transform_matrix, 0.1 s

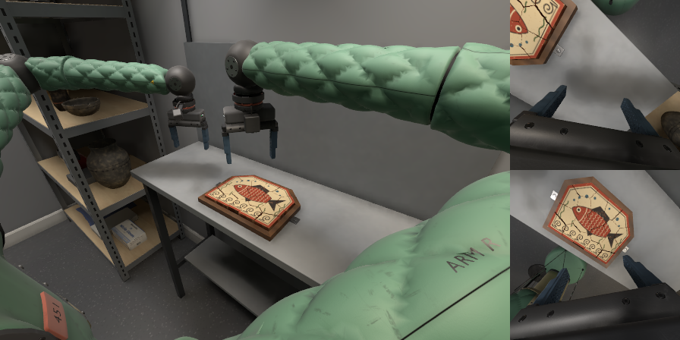R 595 -29 1012, 1 -1 -100, 75 -66 1, 98. L 645 280 940, 0 0 -100, -44 90 0, 100. Base. Camera 186 -370 1286, 67 54 -51, 62 -79 -2
right matrix: 0.658 0.753 0.010 0.595 0.753 -0.658 -0.005 -0.029 0.002 0.011 -1.000 1.012; gripper: 0.098
left matrix: -0.900 -0.436 -0.001 0.645 -0.436 0.900 0.000 0.280 0.001 0.000 -1.000 0.940; gripper: 0.100
base: 0.000 0.000 0.000

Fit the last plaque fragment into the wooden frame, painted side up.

right matrix: 0.658 0.753 0.009 0.603 0.753 -0.658 -0.005 0.005 0.002 0.010 -1.000 1.029; gripper: 0.104
left matrix: -0.900 -0.436 0.000 0.645 -0.436 0.900 -0.002 0.281 0.001 -0.001 -1.000 0.940
base: 0.000 0.000 -0.001
